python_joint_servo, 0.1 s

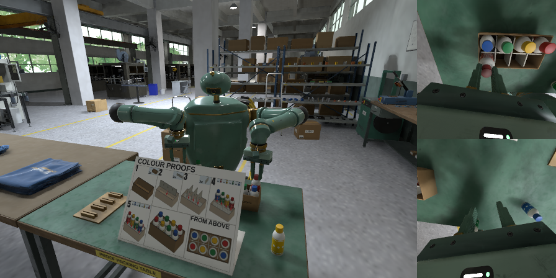R joints 134 60 -109 133 -104 106 -138, 369 -238 1020, 0 0 -100, -11 -99 0, 45. L joints 115 24 -100 92 135 -103 58, 518 89 983, 0 0 -100, -65 -76 0, 22. Torso joints 266. Base. Camera 1319 -252 1432, -94 16 -31, 17 99 -1
right.servo_j([2.332, 1.047, -1.896, 2.315, -1.823, 1.842, -2.404])
right.gripper.move(0.045)
left.servo_j([1.999, 0.413, -1.752, 1.600, 2.351, -1.793, 1.004])
left.gripper.move(0.022)
torso.move(0.266)
base.move(0.000, 0.000, 0.000)

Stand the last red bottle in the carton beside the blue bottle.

left.servo_j([1.988, 0.413, -1.754, 1.606, 2.335, -1.781, 1.005])
left.gripper.move(0.017)
